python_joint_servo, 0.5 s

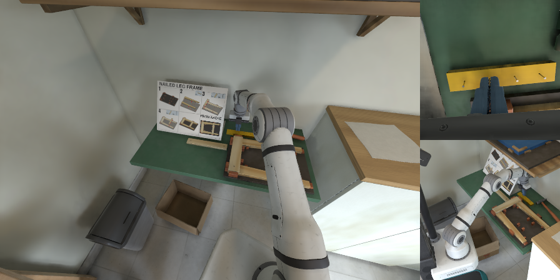R joints -32 60 55 -4 62 18, 682 375 868, 7 -3 -100, 28 -96 4, 2. Torso joints 477. Base. Head 29 47. Camera -7 189 1508, 60 33 -73, 49 -87 0
arm.servo_j([-0.561, 1.045, 0.968, -0.068, 1.082, 0.307])
arm.gripper.move(0.002)
torso.move(0.477)
base.move(0.000, 0.000, 0.000)
head.move(0.507, 0.821)

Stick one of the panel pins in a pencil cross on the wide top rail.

arm.servo_j([-0.562, 1.051, 0.970, -0.068, 1.075, 0.309])
arm.gripper.move(0.000)
head.move(0.509, 0.821)
